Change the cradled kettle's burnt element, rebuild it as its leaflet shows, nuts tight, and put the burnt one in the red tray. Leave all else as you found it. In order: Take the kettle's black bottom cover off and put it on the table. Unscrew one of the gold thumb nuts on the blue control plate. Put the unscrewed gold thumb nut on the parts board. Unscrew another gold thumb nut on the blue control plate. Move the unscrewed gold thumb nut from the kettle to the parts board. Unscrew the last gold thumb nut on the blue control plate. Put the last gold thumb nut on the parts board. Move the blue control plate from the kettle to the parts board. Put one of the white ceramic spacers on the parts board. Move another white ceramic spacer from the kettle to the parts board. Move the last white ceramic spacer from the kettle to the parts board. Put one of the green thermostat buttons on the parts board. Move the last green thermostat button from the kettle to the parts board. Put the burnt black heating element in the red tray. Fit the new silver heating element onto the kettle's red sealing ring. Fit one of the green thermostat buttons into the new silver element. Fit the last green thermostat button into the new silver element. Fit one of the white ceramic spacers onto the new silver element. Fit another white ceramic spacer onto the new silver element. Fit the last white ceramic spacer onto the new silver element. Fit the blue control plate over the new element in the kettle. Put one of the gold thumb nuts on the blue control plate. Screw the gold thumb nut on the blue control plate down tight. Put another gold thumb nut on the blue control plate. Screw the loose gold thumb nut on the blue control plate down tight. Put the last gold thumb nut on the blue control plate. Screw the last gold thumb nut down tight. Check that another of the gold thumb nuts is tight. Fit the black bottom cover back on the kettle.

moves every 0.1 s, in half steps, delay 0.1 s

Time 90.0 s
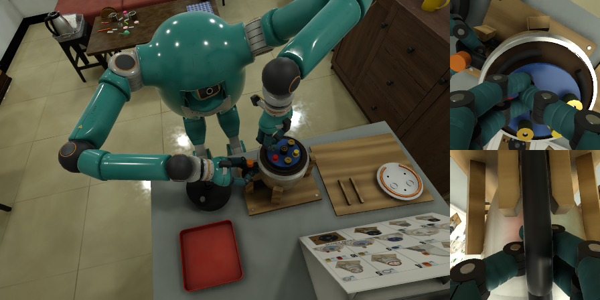C557 R502665331582554516481500598000t500508640i512503643m488501643e380630333 L517637340500600500581500558000t500503644i512496645m488498646e565570396

L497498500
hold
L499498499500504500500
L499496499500544500500
L497492500503590500500e516530485
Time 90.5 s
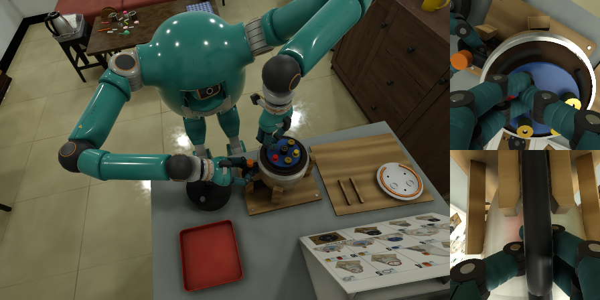C557 R501665331582554516481500598000t500508640i512503643m488501643e380630333 L516636340500600499584500554000t500503644i512496645m488498646e566570396

L499494501503612500500e520538480
L500498500500618500500
L499500499500618500500
L497502500501618501500
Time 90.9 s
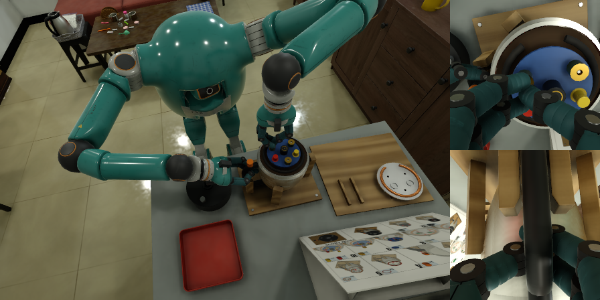C557 R501665331582555516481500598000t500508640i512503643m488501643e380630333 L516635340500600500599500485000t500503644i512496645m488498646e569576393

L499500499501620501500e506516494
L500500500500618500500
L499500501499618501500
L499500501501620501500e507516493
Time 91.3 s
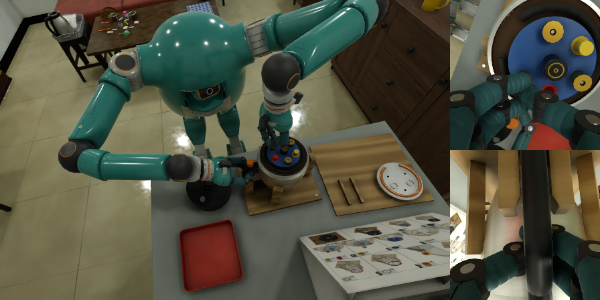C557 R501665331582554516481500598000t500508640i512503643m488501643e380630333 L516635340501600500551500414000t500503644i512496645m488498646e570580391

L499500499501620501500
L499500499500618500500e501508496
L500502500500618500500
Rm500479487 L497500500499618501500e503508497
